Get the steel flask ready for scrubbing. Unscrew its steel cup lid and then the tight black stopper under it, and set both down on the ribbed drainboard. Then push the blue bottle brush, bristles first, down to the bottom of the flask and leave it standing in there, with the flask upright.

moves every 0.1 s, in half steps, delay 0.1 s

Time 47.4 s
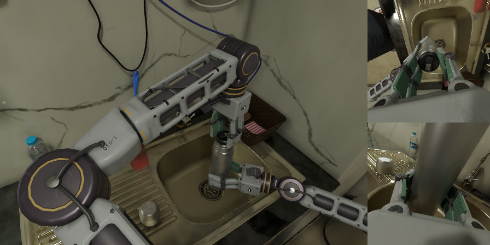C543 R529660365408514537537501593064e667643289 L530613365502600498428503569046e458576296

L500500500502418508500
L502498499502418508500
L501498497500416509500e507490505
L499498498500418509500
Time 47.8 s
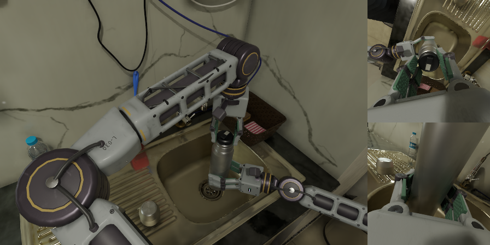C543 R529660365408514537537501593064e667643289 L530613365503600499401503515046e458576296

L499498498499418507500
L499500498499418507500e509488504
L499498498498418508500
L498498496498418508500
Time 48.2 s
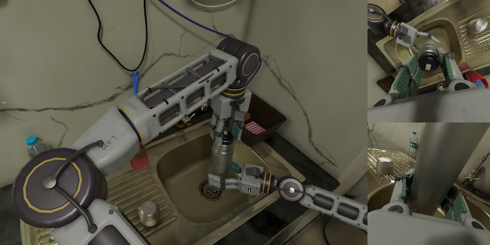C543 R529660365408515537537502593064e667643290 L530613365503600500411503455046e458574295

L500498496497418506500
L500498496497418506500e510486506
L500498496495418507500
L500498496494420506500
